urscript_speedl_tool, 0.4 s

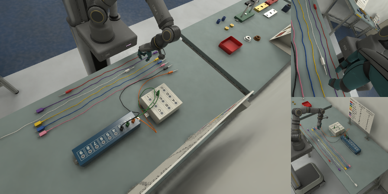R 52 612 569, 3 100 4, -94 2 33, 9, tips 13 24 104, 13 55 105, 5 37 62. Base. Camera 747, 8 87 48, 100 -10 0

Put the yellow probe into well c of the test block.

speedl(in_tool([-0.092, -0.012, 0.059, 0.14, -0.51, 0.38]), a=5)
rq_move(226)
set_thumb([0.000, 0.000, 0.000])
set_index([0.000, 0.000, 0.000])
set_middle([0.000, 0.000, 0.000])
set_base([0.000, 0.000, 0.000])
